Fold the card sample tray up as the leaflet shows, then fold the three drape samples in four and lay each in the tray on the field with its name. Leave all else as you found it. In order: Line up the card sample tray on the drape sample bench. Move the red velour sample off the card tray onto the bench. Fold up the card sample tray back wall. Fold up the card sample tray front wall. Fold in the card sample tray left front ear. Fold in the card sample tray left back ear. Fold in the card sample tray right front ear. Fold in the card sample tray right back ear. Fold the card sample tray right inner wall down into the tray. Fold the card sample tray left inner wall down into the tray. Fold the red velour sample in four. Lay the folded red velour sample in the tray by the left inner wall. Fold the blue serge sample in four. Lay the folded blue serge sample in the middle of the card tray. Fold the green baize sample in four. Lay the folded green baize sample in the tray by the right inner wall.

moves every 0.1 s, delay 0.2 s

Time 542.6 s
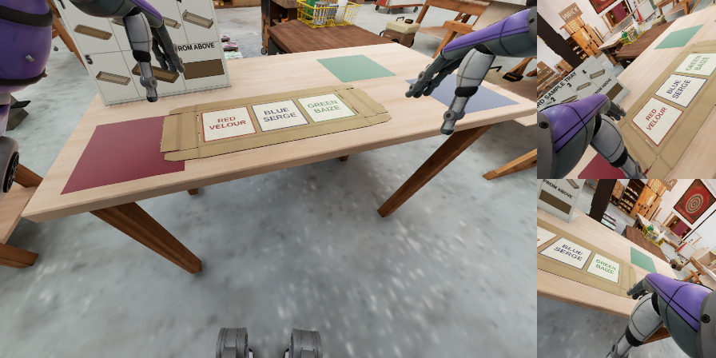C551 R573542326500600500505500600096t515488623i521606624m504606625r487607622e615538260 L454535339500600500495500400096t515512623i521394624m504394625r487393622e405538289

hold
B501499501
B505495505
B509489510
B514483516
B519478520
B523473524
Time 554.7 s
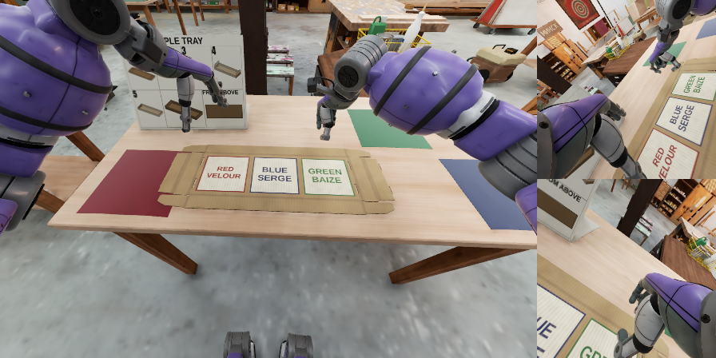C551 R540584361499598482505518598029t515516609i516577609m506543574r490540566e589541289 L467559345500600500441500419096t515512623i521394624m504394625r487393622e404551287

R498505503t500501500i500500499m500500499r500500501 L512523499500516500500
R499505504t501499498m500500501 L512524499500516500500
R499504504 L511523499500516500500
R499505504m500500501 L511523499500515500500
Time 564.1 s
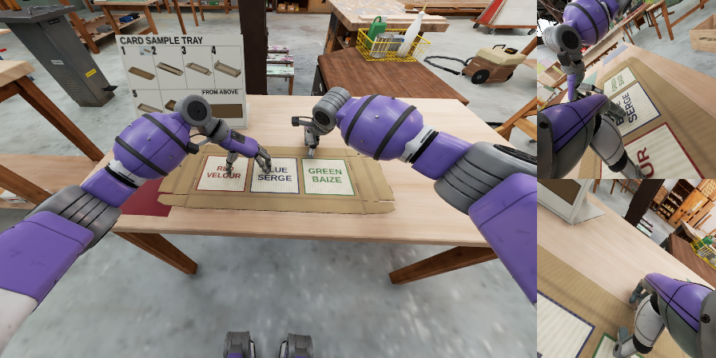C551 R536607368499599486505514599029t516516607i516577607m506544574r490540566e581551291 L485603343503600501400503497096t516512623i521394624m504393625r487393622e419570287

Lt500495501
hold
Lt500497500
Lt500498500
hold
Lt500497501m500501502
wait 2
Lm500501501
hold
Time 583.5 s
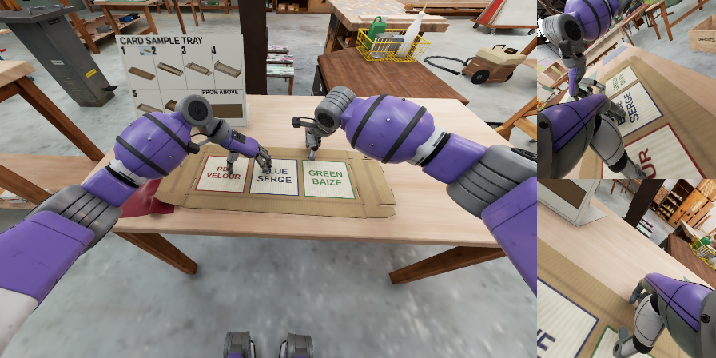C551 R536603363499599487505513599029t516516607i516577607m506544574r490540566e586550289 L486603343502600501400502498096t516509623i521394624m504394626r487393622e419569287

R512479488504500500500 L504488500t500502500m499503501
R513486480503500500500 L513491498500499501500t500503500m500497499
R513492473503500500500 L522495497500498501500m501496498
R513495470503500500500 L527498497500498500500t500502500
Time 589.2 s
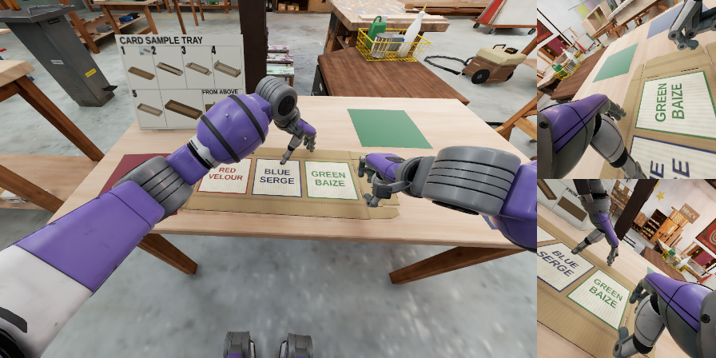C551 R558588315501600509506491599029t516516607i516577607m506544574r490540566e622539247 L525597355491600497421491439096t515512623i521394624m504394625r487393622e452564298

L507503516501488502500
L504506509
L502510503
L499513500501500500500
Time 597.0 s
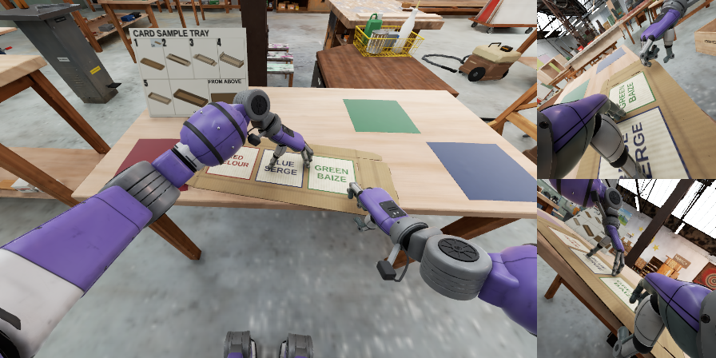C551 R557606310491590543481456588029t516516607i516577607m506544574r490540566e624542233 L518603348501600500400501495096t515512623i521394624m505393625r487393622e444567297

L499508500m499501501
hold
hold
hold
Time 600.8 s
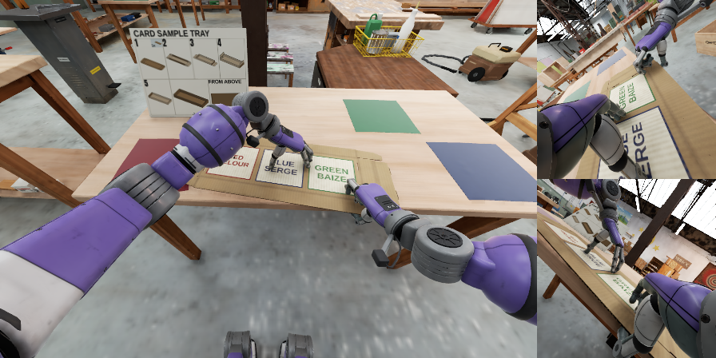C551 R558608316491590543481456588029t517516607i516577607m506544574r490540566e624544235 L518603349503600500400503495096t516510623i521394624m504393626r487393622e444567297

R500491500 Lm498502501
R500491501 Lt500498501
R500492502t499502498
R500491503
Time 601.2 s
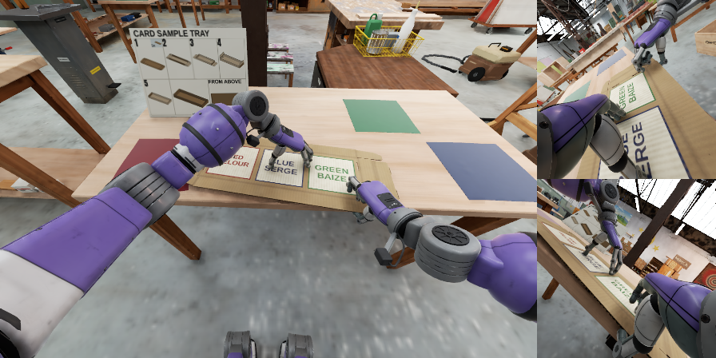C551 R558605316491590543481456588030t516515608i516577607m506544574r490540566e624542234 L518603349502600500400502495096t516510622i521394624m504394626r487393622e444567297

R501492504t499503498 Lm499501500
R501491505t499503497
R500491505
R500491506t499504497 Lm500500501
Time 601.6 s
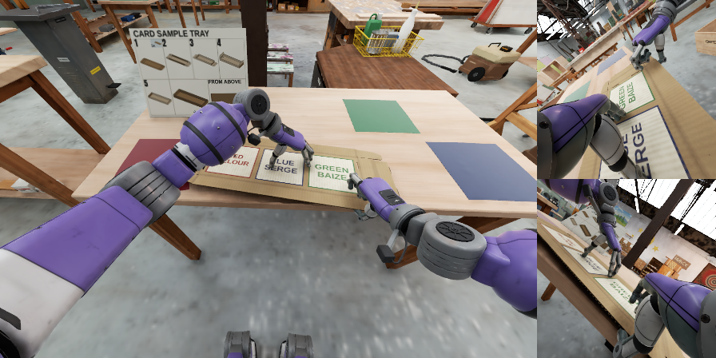C551 R558603317491590543481456588031t516515608i516577607m506544574r490540566e624542234 L518602349501600501400501495096t515511623i521394624m503394626r487393622e445566297

R500491506t499504496 Lm501500501
R500492505 Lm502500501
hold
Rt499504496 Lm503500501
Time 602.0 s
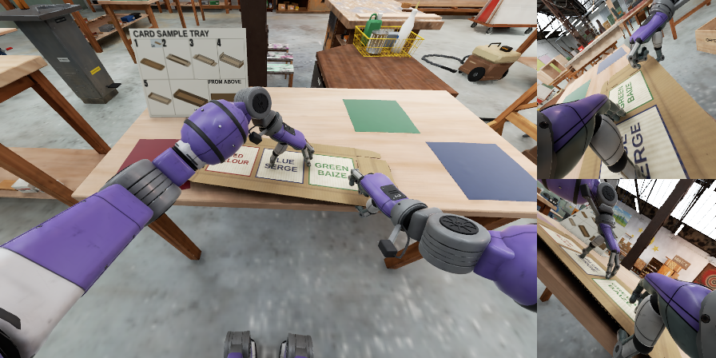C551 R559601319491590543481456588030t516515608i516577607m506544574r490540566e624541235 L518602349500600501400500494096t514510623i521394624m501394625r487393622e445565298

R499496503t499504495 Lt503498501
Rt499505495 Lm504500501
Lt504498500
Lm505500500
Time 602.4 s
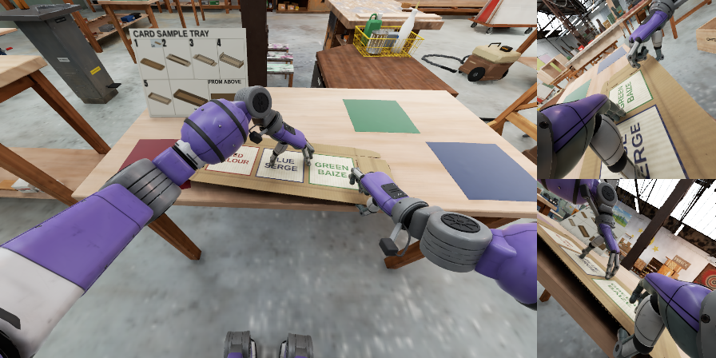C551 R559601319491590543481456587029t516517607i516577607m506544574r490540566e624541235 L518601349500600501400500494096t513510623i521394624m501394625r487393622e445565298

Lt505497501m505500500
Rt499503496 Lm505501500
Rt499502496 Lt506497501
Lm504501501
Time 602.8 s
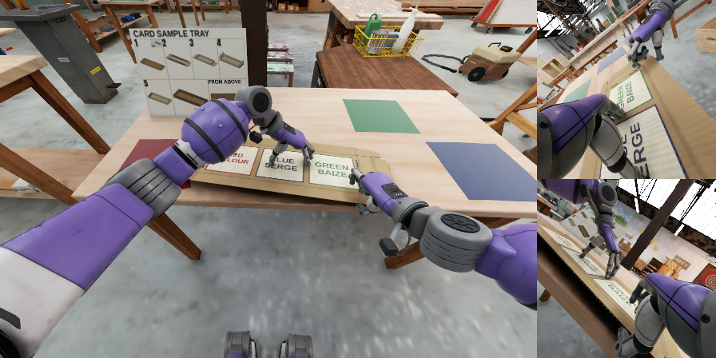C551 R559601319491590543481456587028t516517607i516577607m506544574r490540566e624541235 L518602350499600501400499494096t513511622i521394624m504393625r487393622e445565298

hold
Lt507497501
Lm503502502
Rt499501496
Lt507497501
Lm502502501
Lt508497501m502503501
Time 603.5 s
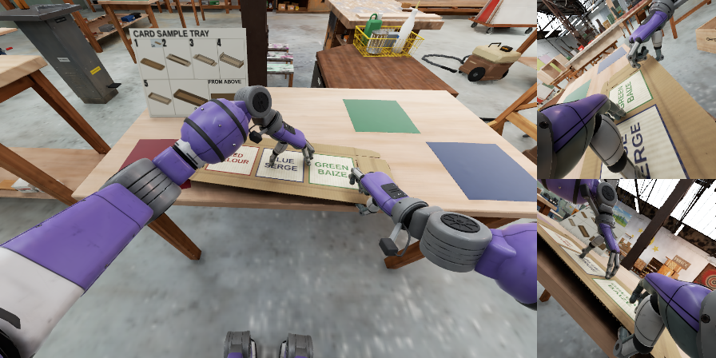C551 R559601319491590543481456587028t516517606i516577607m506544574r490540566e624541235 L518601350500600501400500494096t514510622i521394624m505393626r487393622e445565298

hold
hold
Rt499500497 Lt508497501
hold
Lm501503501
Lt509497501
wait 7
Lt509497501
Lm501503501
hold
hold
Rt498502497 Lt508497501
hold
Lt507498500
Lm501503501
hold
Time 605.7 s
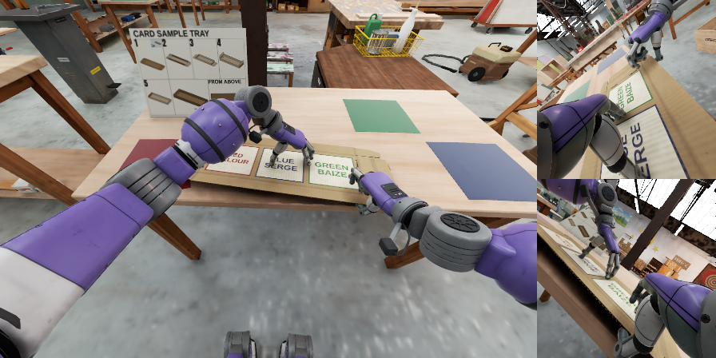C551 R559601319491590543481455587029t516516607i516577607m506544574r490540566e624541235 L518601350500600501400500495096t514511623i521394624m504393625r487393622e445565298

Lt505497501
Lt504498501m501504501
Lt506498501m501504501
Lt505497500
Rt499502497
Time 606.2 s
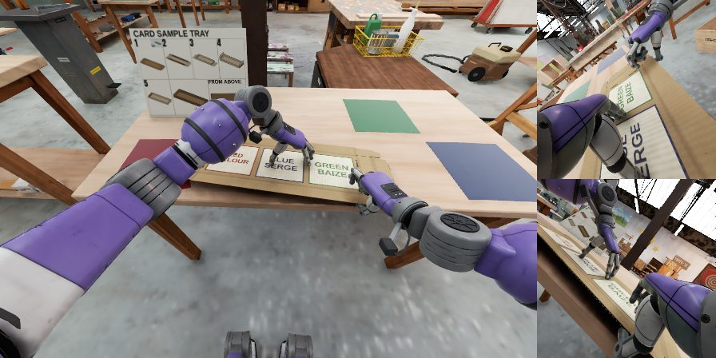C551 R558601319490590544481455587029t516516607i516577607m506544574r490540566e624541235 L518602349500600501400500495096t514511622i521394624m504394625r487393622e445565298

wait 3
Lm501505501
hold
Lm502505502
Lm502506502
hold
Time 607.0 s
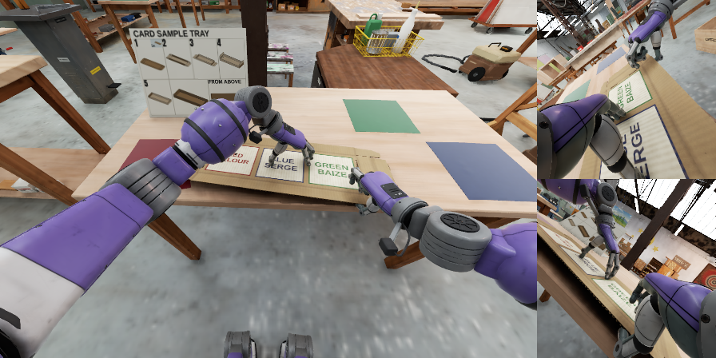C551 R559601319491590544481455587029t516516607i516577607m506544574r490540566e624541235 L518602349500600501400500495096t514511622i521394624m504393625r487393622e445565298

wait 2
L497512497
L497507497m502507502
Rt500502497 L497503497
L497499497
L498495497
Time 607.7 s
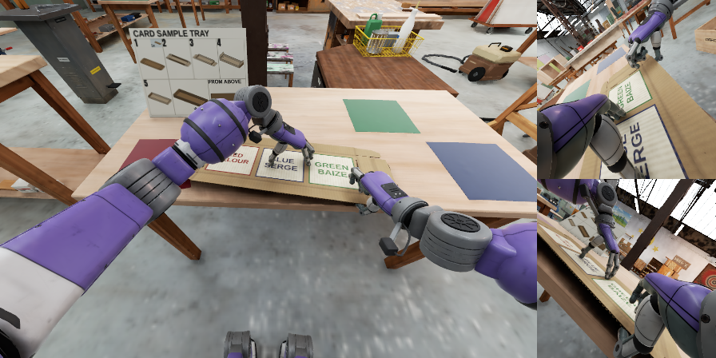C551 R558600319491590544481455587029t516517607i516577607m506544574r490540566e624541234 L518601349499600501400499494096t513510622i521394624m504393625r487393622e445565298

L500491497t505498501
Rt500499498 L501487498
Rt500498499 L502485498499501500500t501500501m500498499
Rt500497499 L508489492495504500500t498503501m499495499
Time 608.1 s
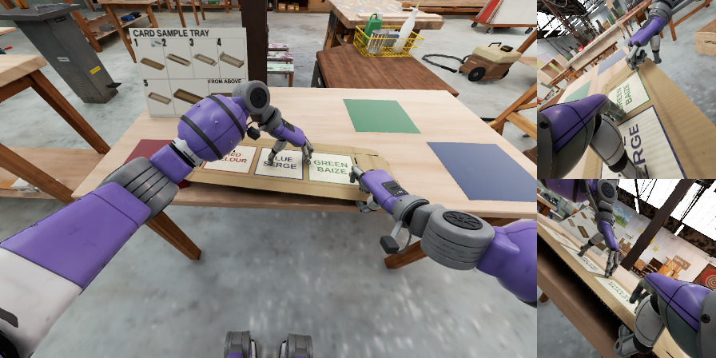C551 R558599319491590543481456587026t516520605i516577607m506544574r490540566e624540234 L517598348500600500400500495096t518509622i521394624m506399627r487393622e444564298

Rt499496499 L515496485491506500500t497503500m498495499
Rt499496499 L519498481488508501500t497502500
Rt500496499 L520499480488508501500
L521500480488508501500
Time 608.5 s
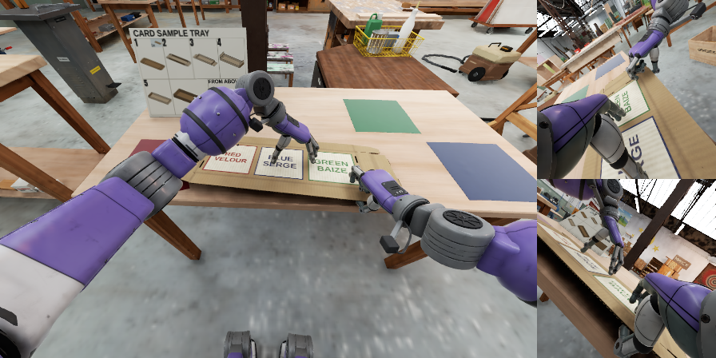C551 R559599319491590543481456588027t516518606i516577607m506544574r490540566e624540234 L522594344499600491400499501096t516511623i521394624m504395626r487393622e450562300

Rt500497499 L521500481488508501500
L521498481488508500500
L520498481488507500500e524489502
L512498488493505500500e514490502
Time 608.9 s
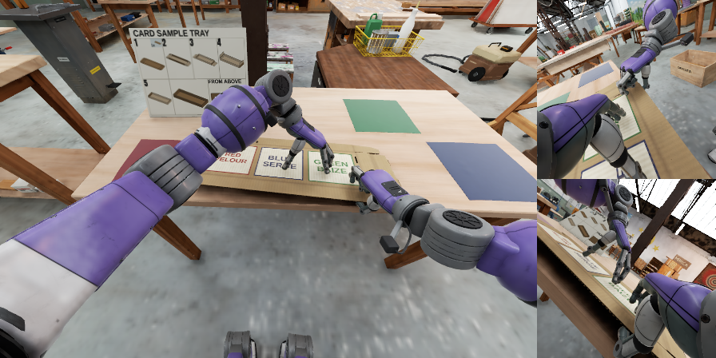C551 R559600319491590543481456588029t516516607i516577607m506544574r490540566e624540234 L530594335496597474401499513096t515512623i521394624m504394626r487393622e461559300

L504499496e505495501
Le501500500
hold
hold
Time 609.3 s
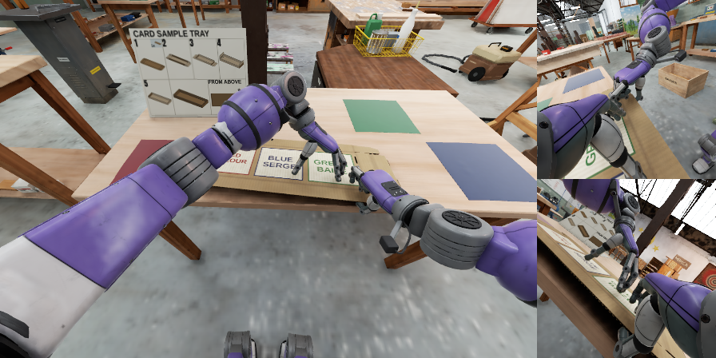C551 R559600319491590543481456588029t516516607i516577607m506544574r490540566e624541235 L534593330494594467402500519096t515512623i521394624m504394626r487393622e464557301

Li499500500m500506500r500502500
L500500500i497500500m500530495r500520501
Rt501499499 Li496500500m501553475r501552487
Li496500500m502551459r502562457
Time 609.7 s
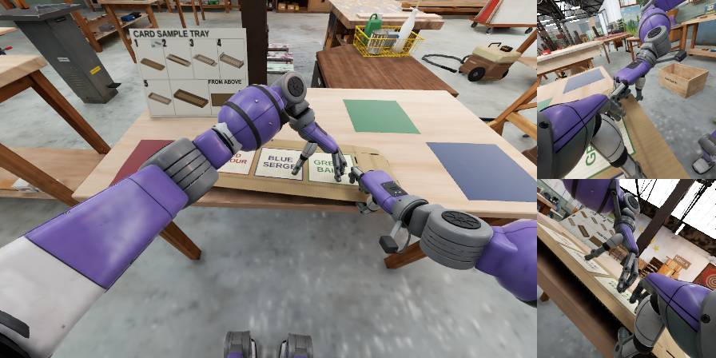C551 R559600319491590543481456588029t516516607i516577607m506544574r490540566e624541235 L534593330494594467402500518096t515512623i520394624m504399626r488395622e464557301

Li497500500m503529457r502540448
Lr502513462
Lm500501490r501501487
Lm500500497r500500495
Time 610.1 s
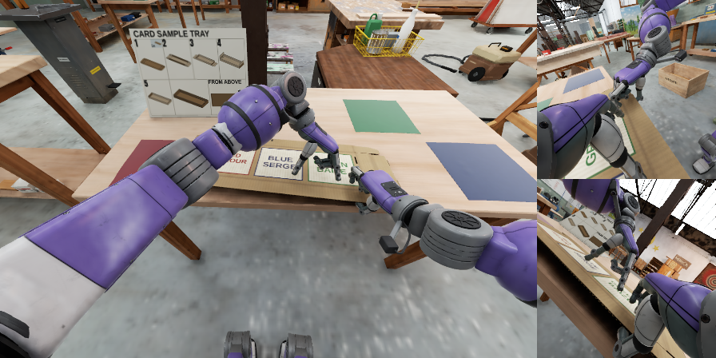C551 R559600319491590543481456588029t516516607i516577607m506544574r490540566e624541235 L534593330494594467402500518072t515512623i516394624m506456580r489460575e464557301

Rt499499499 L500501500
L500504499499499501500
L499507497r500500499
L499509497500498501500
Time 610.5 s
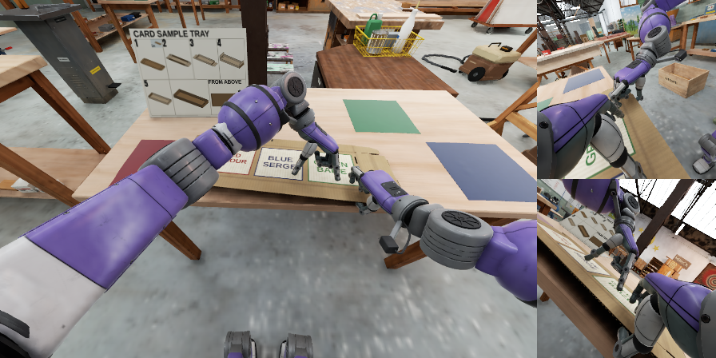C551 R559600319491590543481456588029t516516607i516577607m506544574r490540566e624541235 L534594330494594466402500518071t515512623i515396624m506456575r490460567e464557301

L499508497501498501500
Rt500500499 L500505498
hold
hold
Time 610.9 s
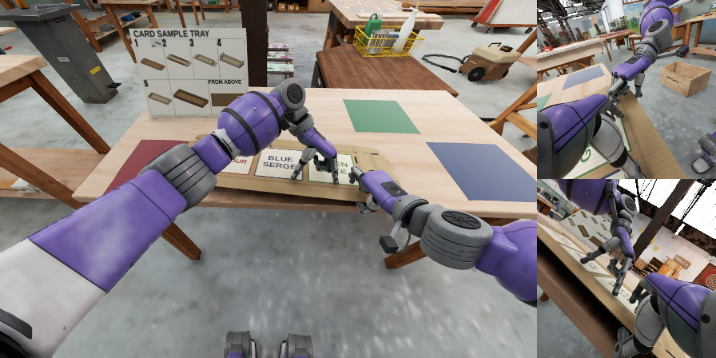C551 R559600319491590543481456588029t516516607i516577607m506544574r490540566e624541235 L534597329493594467401499516071t515512623i515396624m506456575r490460566e463559300

hold
hold
hold
L500500501
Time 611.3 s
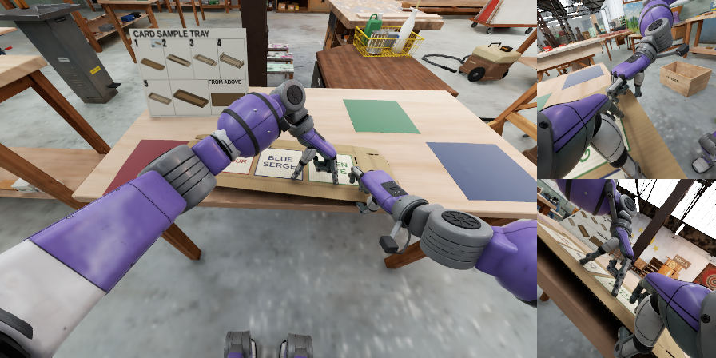C551 R559600319491590543481456588029t516517607i516577607m506544574r490540566e624541235 L534597329493594467401499516071t515512623i515396624m506456575r490460566e463560300

hold
hold
Rt501499499
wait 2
L500501500
R500500501 L500503500
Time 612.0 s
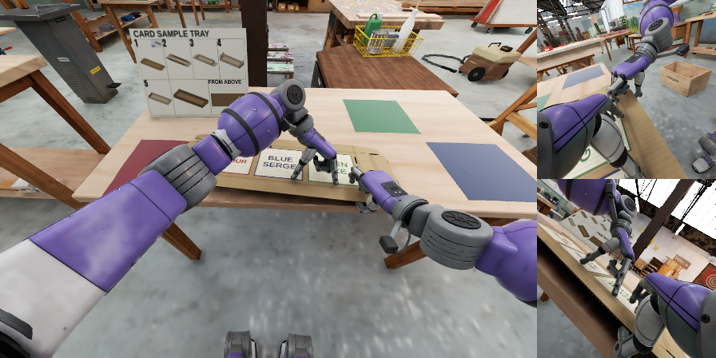C551 R559600319491590543481456588029t517517607i516577607m506544574r490540566e624541235 L534597329493594467401499516071t515512623i515396624m506456575r490460566e463559300

Rt499498499 L500504500
R500500502 L500504500
L500505500
R501499501 L500506500
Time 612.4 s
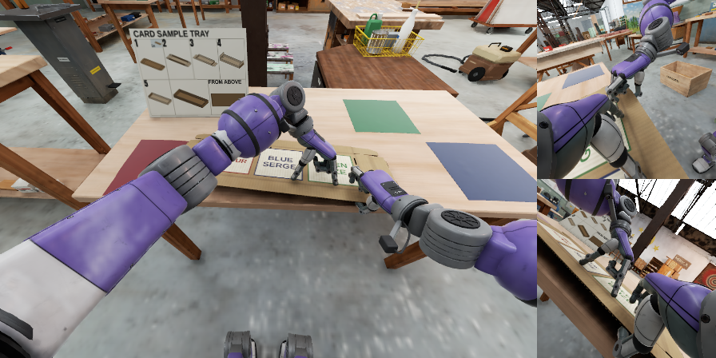C551 R559600320491590543481456588030t516516607i516577607m506544574r490540566e624541235 L534598329494594467401499516071t515512623i515395624m506456575r490460566e463560300

R501499501 L500506500500500501500i500498500
Rt500500499 L500507500
R500498502 L500508499
Rt500501498 L499508499t500501500
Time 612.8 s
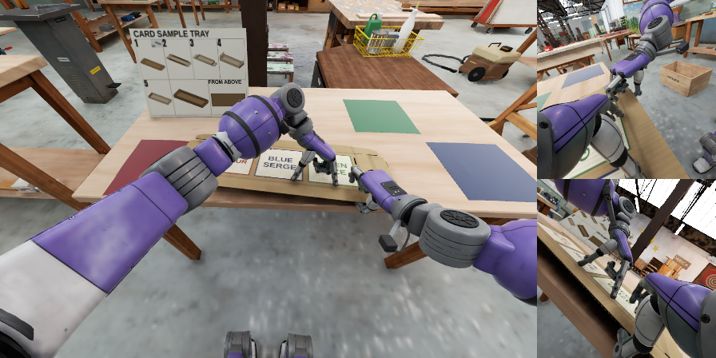C551 R559601320491590543481456588030t516515607i516577607m506544574r490540566e624541235 L534599330494594467401499516072t515512623i515394623m506456575r490460566e464560299

R500497502 L499509499
Rt499503498 L499510498
R500497502 L500511498t499501500
R500496502t499503497 L499511498i500501501e498501501
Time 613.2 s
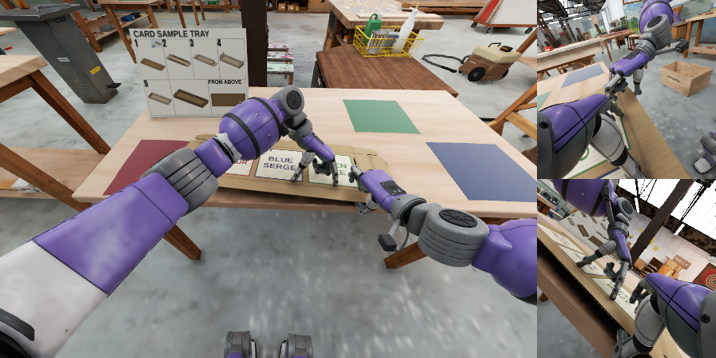C551 R559601321491590543481456588031t516514608i516577607m506544574r490540566e624541235 L534601330494594467401499516072t516512623i515393623m506456575r490460566e464561299

Rt499504496 L499510498
hold
Rt500505496 Li500502500
hold
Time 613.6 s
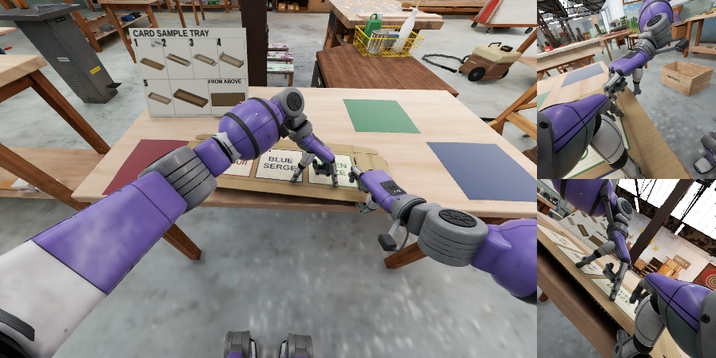C551 R559601321491590543481456588031t516515608i516577607m506544574r490540566e624541235 L534601330494594467401499516073t515513623i515393623m506456575r490460566e463560300

Li500502500
Rt499504496 Lt499499500i500504501
Li501506502
Lt499498501i501508503
Li501510503
R499494503 L498510498t499497501i501511503
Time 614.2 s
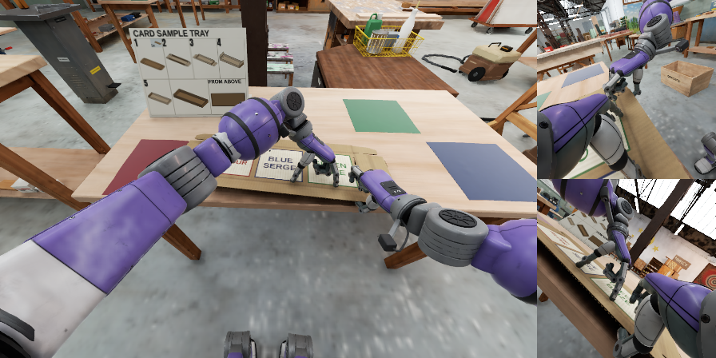C551 R559601321491590543481456588029t516516608i516577607m506544574r490540566e624541235 L534601330495594467401500515074t515514622i515394623m506456575r490460566e463560300

L498512498t499496501i501513504
R500494504 L498513498i501513504
R500494504 L498514497t499495501i501514503
R500493505 L498514497i502513503
R499492505 L497515497t499493502
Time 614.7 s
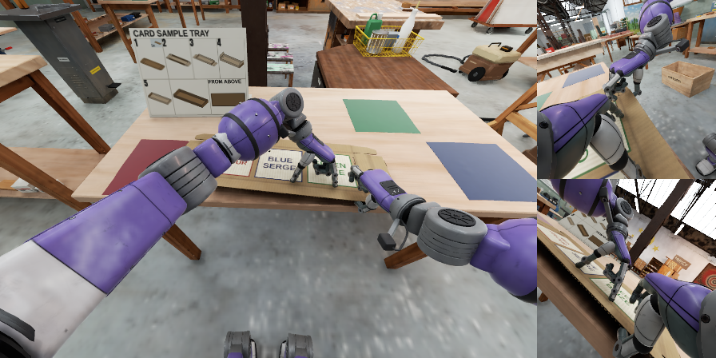C551 R559601321491590543481456588029t517516608i516577607m506544574r490540566e624542236 L534601330496594467401501515074t515515622i515396624m506456575r490460566e463560300

R499492505t498504496 L498515496
R500493505 L498515496t499492502e500501499
R500493505 L498516496
R500493505t497504496 L497516497
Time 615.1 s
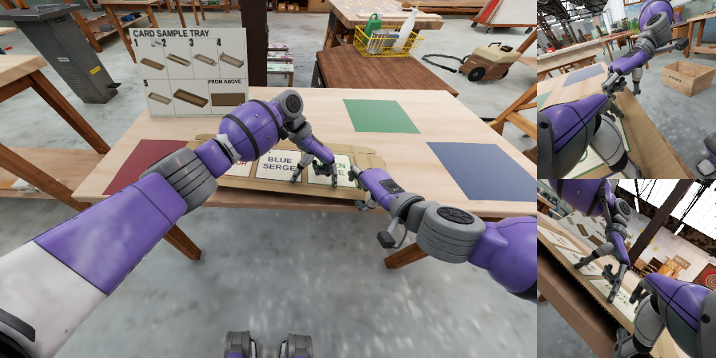C551 R559601322491590543481456588030t517515608i516577607m506544574r490540566e624542236 L534603330496594467401501515074t515515622i514396624m506456575r490460566e463560300

L497515496499501503500
Lt499493501i503513503
Le500500500
Rt498505495
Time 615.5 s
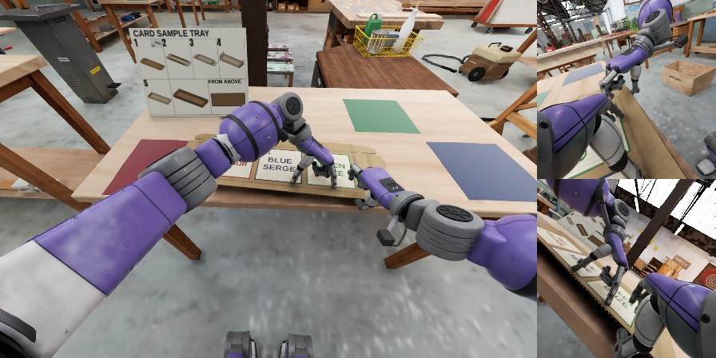C551 R559601323490590543481456588030t516515608i516577607m506544574r490540566e624542236 L534604330496594467401500515073t515514622i515396624m506456575r490460566e463560300

hold
hold
hold
hold
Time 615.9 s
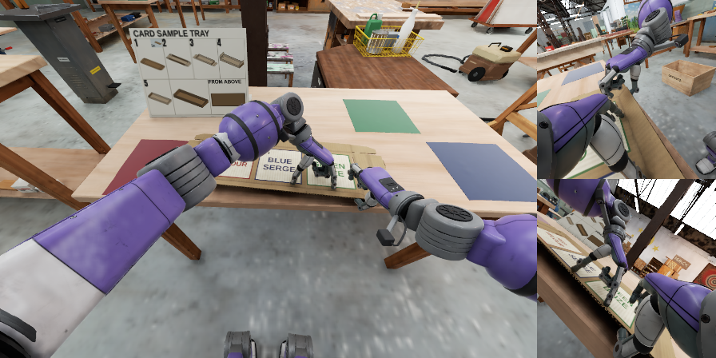C551 R559601323491590543481456588030t516515608i516577607m506544574r490540566e624542236 L534604330495594467401500515072t515513622i516396624m506456575r490460566e463559300

R500493504
R500492506
R500492507
R500492507 Lt499495501i501512503
R500492507
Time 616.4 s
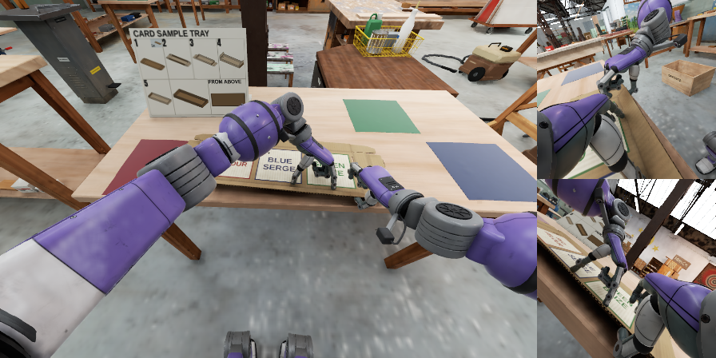C551 R559601324491590543481456588030t516516608i516577607m506544574r490540566e623542237 L534604330495594467401500515071t515513622i516397624m506456575r490460566e463559300

R500491507
R501491507t498505496
R500490508
R500491508 Lt500496501
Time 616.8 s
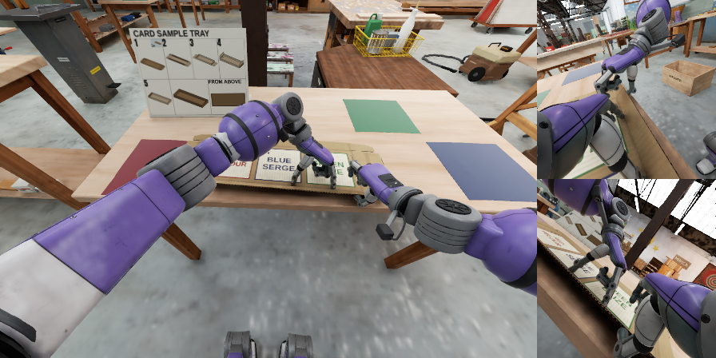C551 R560600326490590543481456588030t516516608i516577607m506544574r490540566e623543238 L534604330495594467401500515070t514512622i515398624m506456575r490460566e463559300

R501491508 Lt500496501
R501492508
R501491508
R501492509
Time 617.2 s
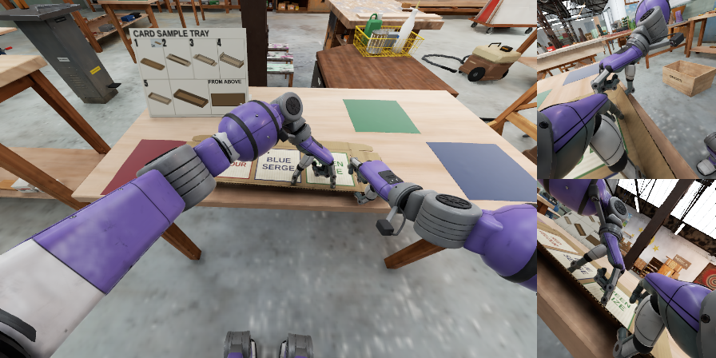C551 R560599327490590543481456588030t517516608i516577607m506544574r490540566e623543238 L534604331496594467401500514069t515512622i514398624m506456575r490460566e463559300

R501492509 Li504510503
Re500495505 Li505510503
hold
Rt497506496 Lt500496501i506511503
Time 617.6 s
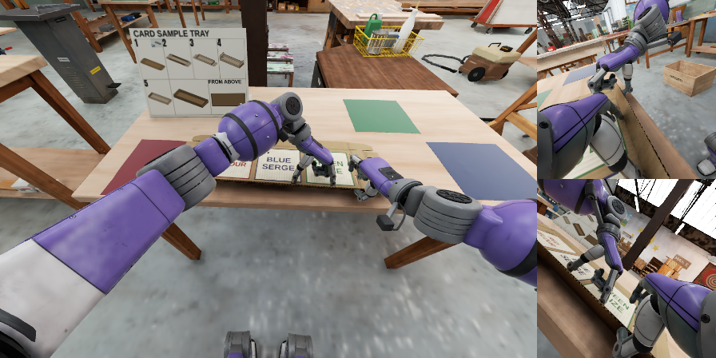C551 R560598329490590543481456588030t517516608i516577607m506544574r490540566e623542239 L534604331496594467401500514069t515511623i513398625m506456575r490460566e463559300

R501495504500500500500
Li507511503
Rt496506496
hold
Lt500497500
Li507510503
R501495506 L497512493504503502500
R501495507 L497511491510503501500i507511503
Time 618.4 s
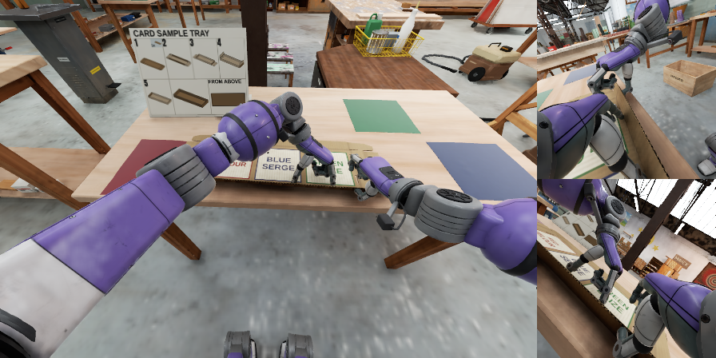C551 R560598329490590543481456588030t517516608i516577607m506544574r490540566e623542239 L534604331496594467401500513069t515511623i514398625m506456575r490460566e463559300

R501495508 L498511490514502501500i507511503
R501496509 L498512490514502501500
R502496510 L498512490514503501500
R502495510 L498512490515504501500i508511503
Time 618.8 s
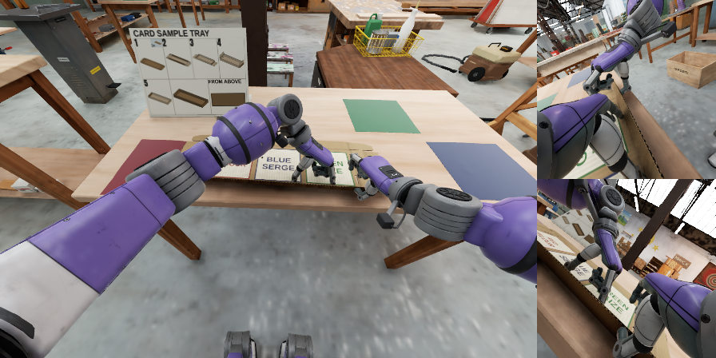C551 R560598330490590543481456588030t516516608i516577607m506544574r490540566e623542240 L534604331498598482401500512068t516510623i514398625m506456575r490460566e454563299

R502495510 L498512491515504501500i509511503
R502495509 L498512491514504501500
R502496509 L498512490514504501500i511510503
R502496509 L498512490514504501500t498497501i512510503
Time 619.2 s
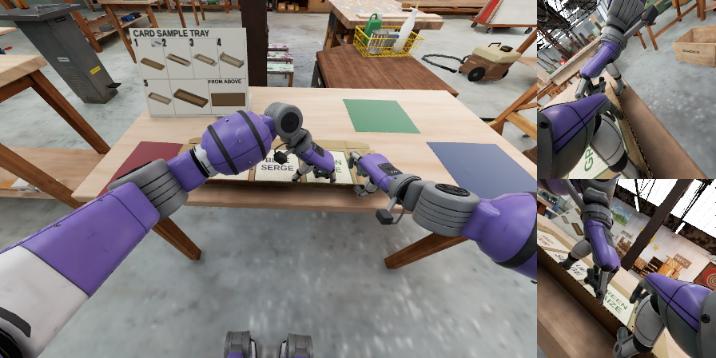C551 R560598331490590542481457588030t517516608i516577607m506544574r490540566e623542241 L534604330501600505401500511068t517510622i512399624m506456575r490460566e447566297

R502496510t495507495 L498513489514504501500
R502496510 L498513489513504500500t498497501i513509503
R502496510 L498513489513505501500
R502495510 L498513488514505501500i514508503
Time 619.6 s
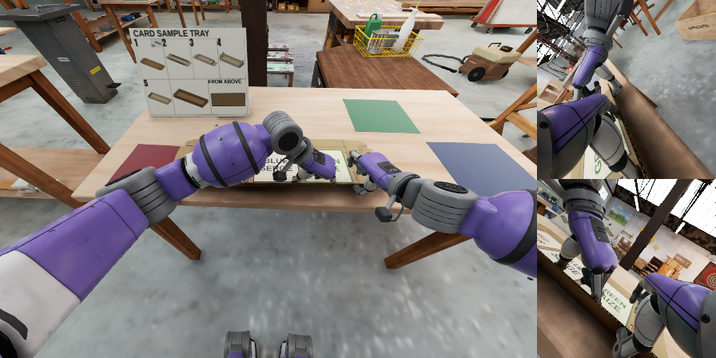C551 R560598333490590542481457588030t517515608i516577607m506544574r490540566e623543242 L534604330503596527400500510068t516511623i512400625m506456575r490460566e441569295

R502495509 L498514489515505501500
R502495508 L498514490514504501500i514507502
R502494507 L498514491509504502500
L498513492i514506502
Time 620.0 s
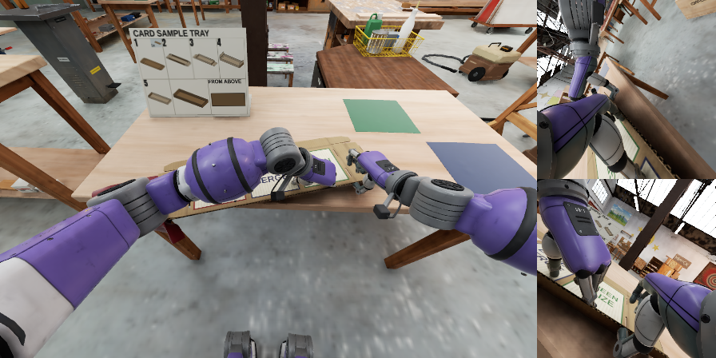C551 R560599334490590543481456588030t516516608i516577607m506544574r490540566e622543243 L534604330506588547401501510065t514509623i514403626m506456575r490460566e437573291

Lt501499500
Lt502499500
hold
Li513505501
